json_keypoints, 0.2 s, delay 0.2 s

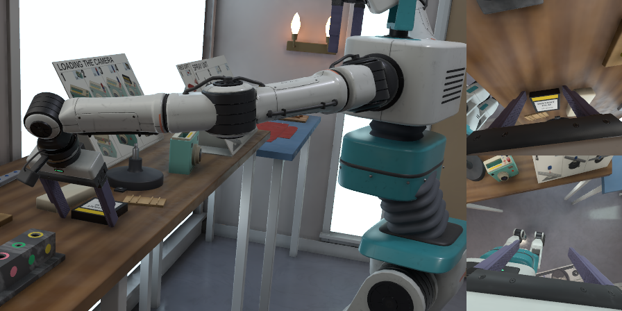R 270 -176 351, 0 0 -100, 0 -100 0, 128. L 455 559 18, 16 -51 -85, 95 30 0, 95. Base. Camera -347 1300 430, 52 -82 -25, -83 -55 8
{"right": {"points": [269.7, -175.9, 471.1, 270.1, -101.9, 351.1, 269.5, -249.9, 351.1]}, "left": {"points": [435.1, 619.8, 119.6, 509.3, 576.7, 18.0, 399.8, 541.6, 17.9]}, "base": [0.0, 0.0, 0.000]}

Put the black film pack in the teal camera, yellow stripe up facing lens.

{"left": {"points": [435.5, 619.1, 120.5, 506.5, 575.5, 18.4, 402.7, 542.3, 18.5]}, "base": [-0.2, 0.0, 0.000]}
